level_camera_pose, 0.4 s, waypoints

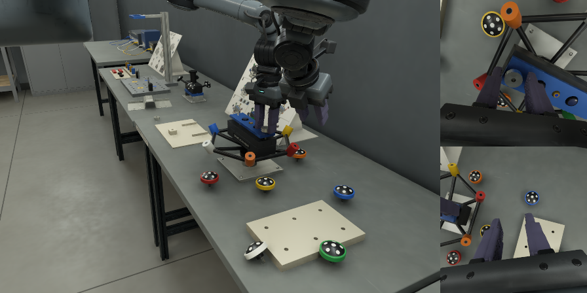R 212 265 723, 37 82 44, 76 0 -65, 36. L 129 358 894, 0 100 0, -67 0 74, 37. Base. Camera 531, 0 43 90, 100 0 0
R553566431537582544576500435036 L532590473500600500433500574037 B500500500

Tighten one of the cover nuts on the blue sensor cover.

L532590473500600500433500574000
